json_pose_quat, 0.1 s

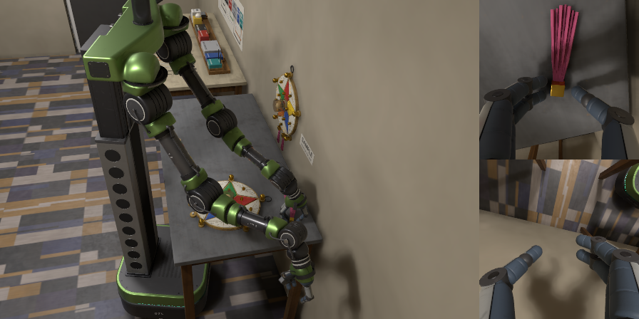R 618 -562 904, 0 0 -100, -58 82 0, 46, tips 0 -32 146, 12 31 146, -12 31 147. L 631 -155 817, 0 0 -100, 99 -14 0, 33, tips 0 26 145, 12 -24 146, -12 -25 146. Base. Camera 416 -1319 2110, -2 77 -64, 100 5 4
{"right": {"position": [0.618, -0.562, 0.904], "rotation": [0.000, -0.303, 0.953, -0.001], "gripper": 0.046, "thumb": [0.000, -0.032, 0.146], "index": [0.012, 0.031, 0.146], "middle": [-0.012, 0.031, 0.147]}, "left": {"position": [0.631, -0.155, 0.817], "rotation": [0.001, -0.756, -0.654, 0.001], "gripper": 0.033, "thumb": [0.000, 0.026, 0.145], "index": [0.012, -0.024, 0.146], "middle": [-0.012, -0.025, 0.146]}, "base": [0.000, 0.000, 0.000]}

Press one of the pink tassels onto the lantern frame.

{"right": {"thumb": [0.000, -0.031, 0.145]}, "left": {"position": [0.630, -0.154, 0.817], "rotation": [0.002, -0.756, -0.654, 0.002], "gripper": 0.032, "thumb": [0.000, 0.024, 0.146], "middle": [-0.012, -0.024, 0.146]}}
